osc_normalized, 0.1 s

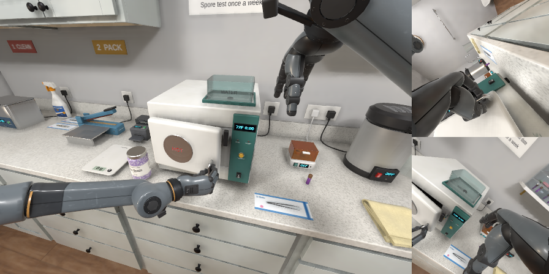R 523 -64 1322, 0 0 -100, 100 0 0, 96, tips 17 -13 122, 29 106 124, 6 107 125, -18 107 121. L 569 120 1033, 99 -7 -13, 7 100 -1, 1, tips 17 -38 123, 24 -58 125, 6 -52 125, -13 -53 122. Camera 139 21 1433, 84 21 -50, 24 -97 0

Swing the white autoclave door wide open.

[0.000, 0.001, 0.000, 0.000, 0.000, 0.000, -1.00, 0.000, 0.000, 0.000, 0.000, 0.000, 0.000, 0.000, 0.000, 0.000, 0.000, 0.000, 0.000, -0.120, 0.047, 0.000, -0.008, -0.022, -0.063, 1.00, 0.000, -0.007, 0.000, 0.000, 0.000, 0.000, 0.000, 0.000, 0.000, 0.000, 0.000, 0.000]
